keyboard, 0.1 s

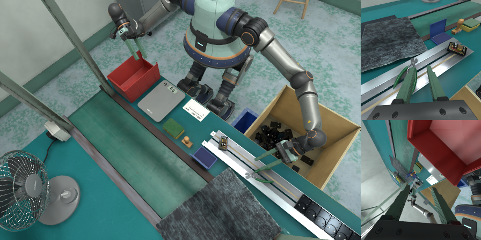R -255 739 716, 42 57 -70, 35 61 71, 58. L 256 895 229, -73 64 -22, -32 -3 95, 31. Camera 964, -8 89 45, 100 9 0

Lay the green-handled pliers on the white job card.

L> d4 f4 s4 e2
